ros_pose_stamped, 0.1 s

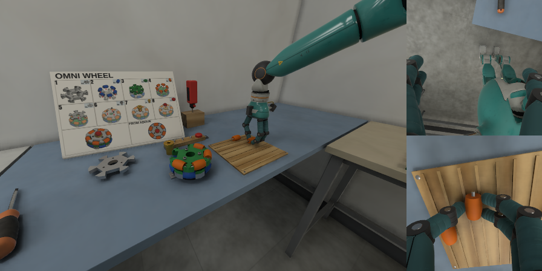R 420 -517 27, -1 0 -100, -96 26 1, 20, tips 0 -20 146, 12 17 147, -12 16 147. L 361 240 452, 0 0 -100, 0 -100 0, 126, tips 0 75 145, 12 -74 147, -12 -74 147. Base. Head -40 26. Camera 178 -59 269, 69 -58 -43, -64 -77 0
right_pose: {position: {x: 0.4199, y: -0.5172, z: 0.0266}, orientation: {x: 0.607, y: -0.795, z: -0.002, w: 0.002}}
right_gripper: {position: 0.0195}
right_thumb: {thumb_x: 0.0000, thumb_y: -0.0201, thumb_z: 0.1456}
right_index: {index_x: 0.0115, index_y: 0.0170, index_z: 0.1467}
right_middle: {middle_x: -0.0115, middle_y: 0.0161, middle_z: 0.1469}
left_pose: {position: {x: 0.3611, y: 0.2395, z: 0.4525}, orientation: {x: 1.000, y: 0.001, z: 0.000, w: 0.000}}
left_gripper: {position: 0.1261}
left_thumb: {thumb_x: 0.0000, thumb_y: 0.0751, thumb_z: 0.1454}
left_index: {index_x: 0.0115, index_y: -0.0741, index_z: 0.1465}
left_middle: {middle_x: -0.0115, middle_y: -0.0741, middle_z: 0.1465}
base: {forward: 0.0000, left: 0.0000, turn_left: 0.000}
head: {pan: -0.699, tilt: 0.448}

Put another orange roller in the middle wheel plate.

right_pose: {position: {x: 0.4202, y: -0.5172, z: 0.0264}, orientation: {x: 0.607, y: -0.795, z: -0.002, w: 0.002}}
right_gripper: {position: 0.0027}
right_thumb: {thumb_x: 0.0000, thumb_y: -0.0081, thumb_z: 0.1406}
right_index: {index_x: 0.0115, index_y: 0.0100, index_z: 0.1437}
right_middle: {middle_x: -0.0115, middle_y: 0.0081, middle_z: 0.1439}
left_pose: {position: {x: 0.3612, y: 0.2394, z: 0.4525}, orientation: {x: 1.000, y: 0.001, z: 0.000, w: 0.000}}
base: {forward: 0.0001, left: -0.0001, turn_left: 0.000}
